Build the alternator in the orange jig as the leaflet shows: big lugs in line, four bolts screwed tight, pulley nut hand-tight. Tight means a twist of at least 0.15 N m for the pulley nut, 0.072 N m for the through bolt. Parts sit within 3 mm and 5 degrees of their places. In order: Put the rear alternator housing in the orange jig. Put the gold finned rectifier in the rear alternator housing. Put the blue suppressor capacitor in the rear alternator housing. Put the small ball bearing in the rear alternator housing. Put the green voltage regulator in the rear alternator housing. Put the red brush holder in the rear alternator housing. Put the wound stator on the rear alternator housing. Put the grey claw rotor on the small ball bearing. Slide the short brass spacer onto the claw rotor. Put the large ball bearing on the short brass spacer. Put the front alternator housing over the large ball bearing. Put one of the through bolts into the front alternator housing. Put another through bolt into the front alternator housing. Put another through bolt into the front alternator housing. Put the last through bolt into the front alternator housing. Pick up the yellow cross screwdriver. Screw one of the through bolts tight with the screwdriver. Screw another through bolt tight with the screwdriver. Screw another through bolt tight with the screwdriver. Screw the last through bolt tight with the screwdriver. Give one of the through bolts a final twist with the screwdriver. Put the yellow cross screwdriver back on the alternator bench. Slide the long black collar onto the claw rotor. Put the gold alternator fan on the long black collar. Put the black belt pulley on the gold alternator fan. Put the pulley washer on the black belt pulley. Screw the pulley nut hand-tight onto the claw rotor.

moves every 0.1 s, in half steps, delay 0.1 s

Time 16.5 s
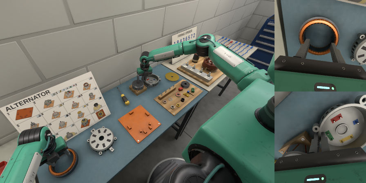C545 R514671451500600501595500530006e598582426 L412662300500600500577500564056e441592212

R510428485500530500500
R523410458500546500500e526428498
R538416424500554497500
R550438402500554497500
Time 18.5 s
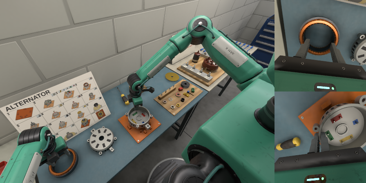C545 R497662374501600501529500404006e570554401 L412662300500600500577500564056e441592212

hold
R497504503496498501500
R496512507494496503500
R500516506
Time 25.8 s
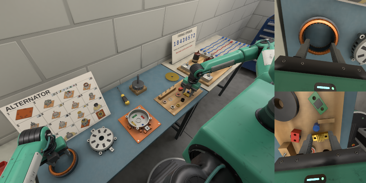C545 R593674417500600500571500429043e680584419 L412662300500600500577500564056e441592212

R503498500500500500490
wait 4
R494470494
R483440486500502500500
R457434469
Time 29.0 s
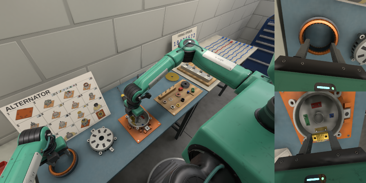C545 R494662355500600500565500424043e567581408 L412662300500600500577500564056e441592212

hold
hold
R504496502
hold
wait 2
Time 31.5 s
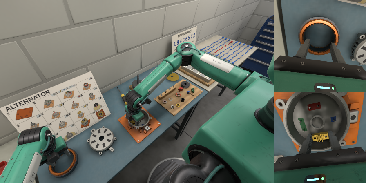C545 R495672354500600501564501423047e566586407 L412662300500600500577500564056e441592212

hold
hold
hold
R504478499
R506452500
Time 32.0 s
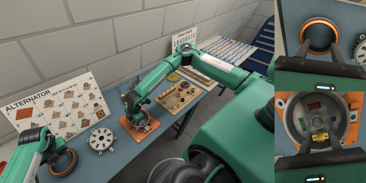C545 R495672354500600501564501423046e566586407 L412662300500600500577500564056e441592212

R527440516499514501500
R554446534500530500500
R578464550500534500500
R591482557500528500497
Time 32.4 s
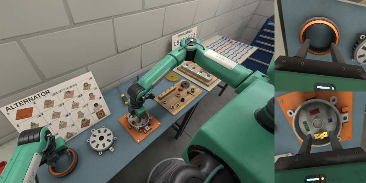C545 R500662357500600501556501417046e572579412 L412662299500600500577500564056e441592212

R595492561500522500500
R599496563500520500497e599484546
R598500561499520499500e598488539
R599500563499524499500e605490535
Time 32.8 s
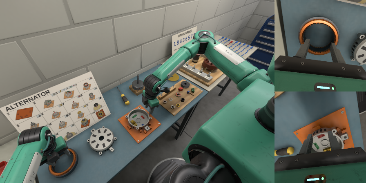C545 R522660372499600501538501407042e598574425 L412662300500600500577500564056e441592212

R598500561500526500500
R598500561501526499497
R598500561501526499500
R599502563499526499500
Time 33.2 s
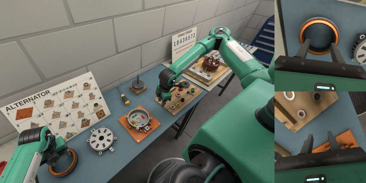C545 R543660386499600501519501402039e623574430 L412662300500600500577500564056e441592212

R599502563499526499500e626502501
R596500563501526499497e616500491
R595498561501526499500e618504484
R595500561500524500500e621512476
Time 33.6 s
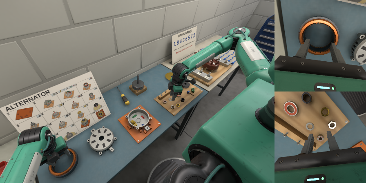C545 R561660398499600500502500400036e644574429 L412662300500600500577500564056e441592212

R596502563500520500500e619516468
R596504563501518499496e614520463
R595506561501522499500e606522457
R589508558500524500496e594524454
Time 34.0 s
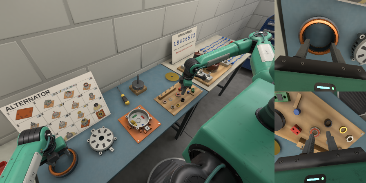C545 R584661414500600500484500401032e677579420 L412662300500600500577500564056e441592212

R568510545500526500500
R543512528501524499500
R521510513500516497500
hold
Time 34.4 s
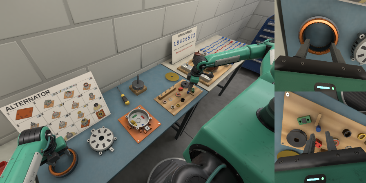C545 R597663422500600500467500406028e687582414 L412662300500600500577500564056e441592213

R501500499500502500500
hold
hold
hold
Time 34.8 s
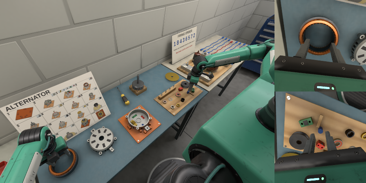C545 R597664422500600500465500406028e687583414 L412662300500600500577500564056e441592213

hold
R500500497
hold
hold
R501498499
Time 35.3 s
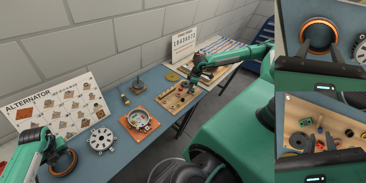C545 R597664422500600500465500406028e687583414 L412662300500600500577500564056e441592213

hold
R501506499
R501528499
R500542500500498500500
R500538500
R503526500
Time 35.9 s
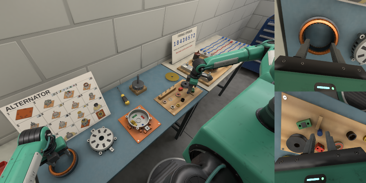C545 R597669422500600500466500406028e686584416 L412662300500600500577500564056e441592213

hold
hold
R501498499500500500472
hold
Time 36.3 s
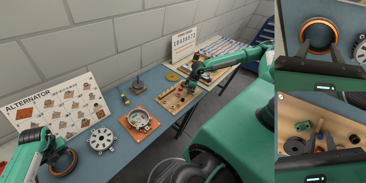C545 R597673422500600500466500406028e685585416 L412662300500600500577500564056e441592213

hold
hold
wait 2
R493466493500506500500
R479434484500512500500
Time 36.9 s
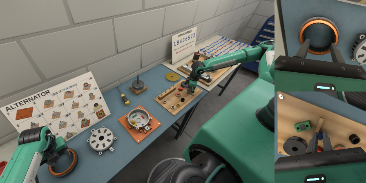C545 R597673422500600500466500406015e685585416 L412662300500600500577500564056e441592213

R451430461500516500500
R426446438500518500500
R411466427500516500500
R407482423500514500500e380470546
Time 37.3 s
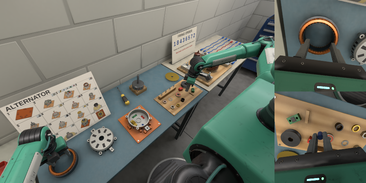C545 R585659412500600500454501411015e671579423 L412662300500600500577500564056e441592213

R407492423500512500500e370472541
R405494422499512501500e361480531
R405498422499514501500
R404500423499514501500
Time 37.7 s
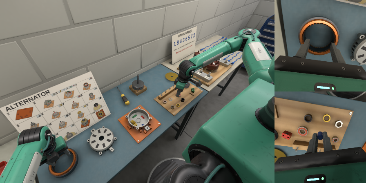C545 R564657396501600501446501416015e642574430 L412662300500600500577500564056e441592212

R404500423499514501500
R405498422500514500500e359496491
R407498423500514500500e362494480
R405498425500514503500e372500473
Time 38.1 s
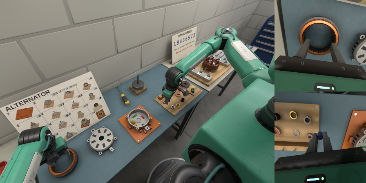C545 R545658381501600500439501421015e619574430 L412662300500600500577500564056e441592212

R407500426500512503500e378508465
R405500425500510500500e379510458
R407504426500512500500e382516449
R412508429499514501500e398516448
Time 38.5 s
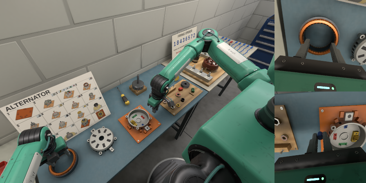C545 R521658363502600501431502428015e585575419 L412662300500600500577500564056e441592212

R433514445500514503500
R458514465500512503500
R482510484500508503500
hold
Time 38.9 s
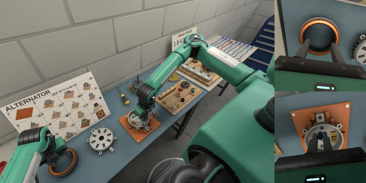C545 R508661352501600501425501434015e574577413 L412662299500600500577500564056e441592212

R504498502500500500500
hold
hold
hold
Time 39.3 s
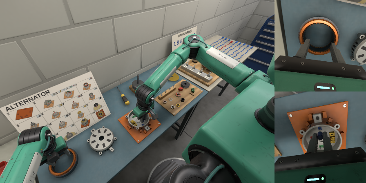C545 R508661352501600500424501435015e574578412 L412662300500600500577500564056e441592212

hold
hold
R504498502
hold
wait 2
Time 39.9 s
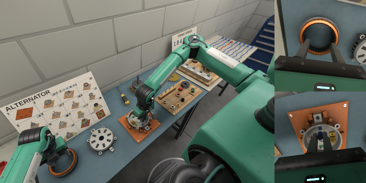C545 R508661352501600501424501435015e574578412 L412662300500600500577500564056e441592212

R503512500
R503526500
R504532499
R503530500
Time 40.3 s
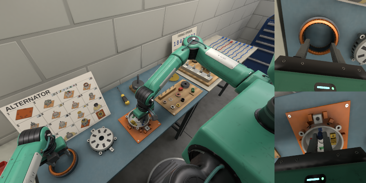C545 R508665352501600501424501435015e573580412 L412662300500600500577500564056e441592212

R501524499
R501518499
R504510499
R504508499
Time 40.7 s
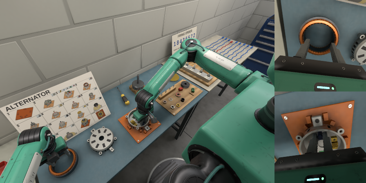C545 R508670352501600501424501435015e572583412 L412662300500600500577500564056e441592212

R503508500
R501510499
hold
hold
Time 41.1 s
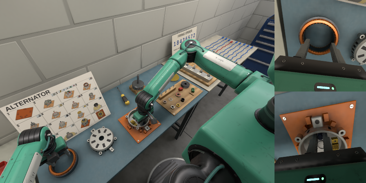C545 R508672352501600501424501435015e572584412 L412662300500600500577500564056e441592212

hold
R503498500
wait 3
R501498499500500500510
R501498499500500500504
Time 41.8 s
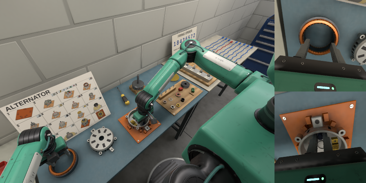C545 R508672352501600501424501435015e572584412 L412662300500600500577500564056e441592212

hold
hold
hold
R503480500
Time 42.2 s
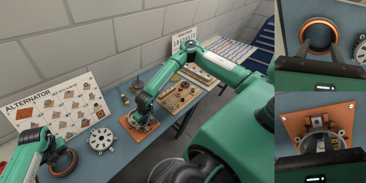C545 R508671352501600501424501435019e572584412 L412662300500600500577500564056e441592212

R506456500501500501506
R519446517
R540448542500502500503
R562464565
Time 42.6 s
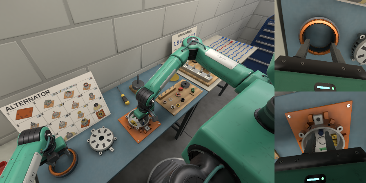C545 R510663355500600501424501435027e578578415 L412662299500600500577500564056e441592212

R573482579499500501503
R578498584
R578502584e601494539
R578504581
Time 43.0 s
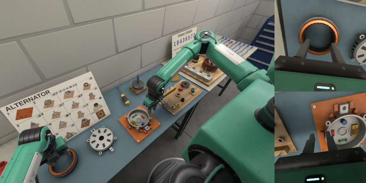C545 R523660370500600500424500435030e595577424 L412662300500600500577500564056e441592212

R578504581501502499505
R575508581
R572510578500500500503
R560514562e579504507
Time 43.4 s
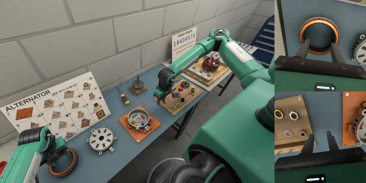C545 R539661387500600500423500436035e618576430 L412662299500600500577500564056e441592212

R540516542e547504502
R519510520
hold
R504500502
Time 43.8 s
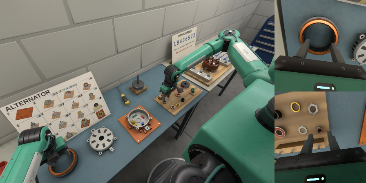C545 R548664397500600500423500436038e630578431 L412662300500600500577500564056e441592212

hold
hold
R501514499
R501536499
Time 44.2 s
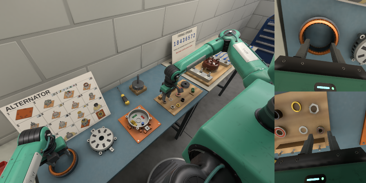C545 R549664398500600500423500436038e631578431 L412662300500600500577500564056e441592212

R503544500
R501534501
R501520499
hold
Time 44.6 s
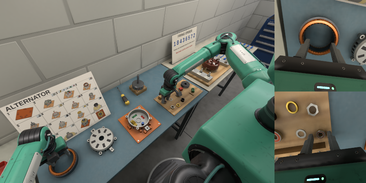C545 R549672398500600500423500436038e629582431 L412662300500600500577500564056e441592212

R504500499
R504498499500502500462
hold
hold
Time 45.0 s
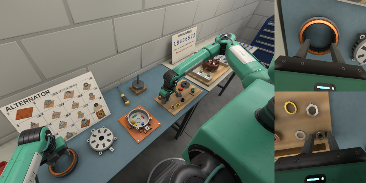C545 R549673398500600500423500436026e629583431 L412662300500600500577500564056e441592212

hold
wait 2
R497472497
R490444490
R467434471500498500500e463460494
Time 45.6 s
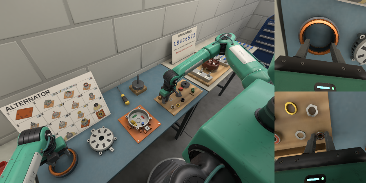C545 R548671397500600500423500437024e629582431 L412662300500600500577500564056e441592212

R443442452
R426458440
R421476435
R421490435
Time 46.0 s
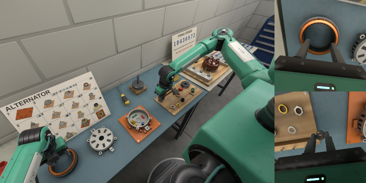C545 R537659388501600500423501436024e616575429 L412662299500600500577500564056e441592212

R419496433
R419500433e395502462
R418502432e393506455
R422504436501500501500
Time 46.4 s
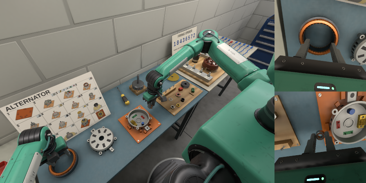C545 R519659374501600500423501436024e593576423 L412662300500600500577500564056e441592212

R429508441
R449512455
R469514471
R489508488
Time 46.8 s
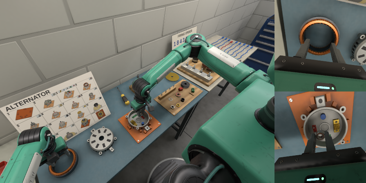C545 R504660361501600501423501436024e576578414 L412662299500600500577500564056e441592212

R500502497500498500500
hold
hold
R500514500
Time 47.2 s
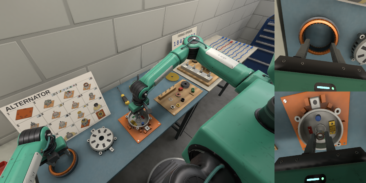C545 R502662360501600501424501435024e574579413 L412662300500600500577500564056e441592212

R500530500
R501538499
R503534500
R503526500
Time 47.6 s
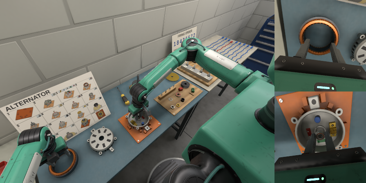C545 R501667360501600501424501435024e573583412 L412662300500600500577500564056e441592212

R503518500
R501512499
R503510500
hold
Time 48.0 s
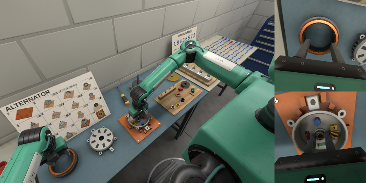C545 R501672360501600501424501435024e572585412 L412662299500600500577500564056e441592212

R503506500
hold
hold
R503502500500500500510
R503498500500500500506
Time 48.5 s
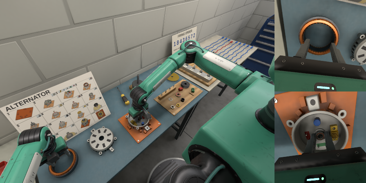C545 R501672360501600501424501435024e572586412 L412662299500600500577500564056e441592213

R501488499
R503478500
R503480500
R503486500
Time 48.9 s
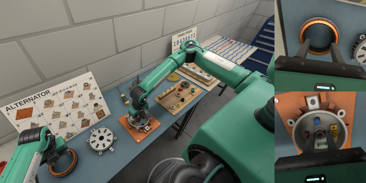C545 R501670360501600501424501435030e573584412 L412662300500600500577500564056e441592212

R503492500
hold
hold
R503498500500500500484
hold
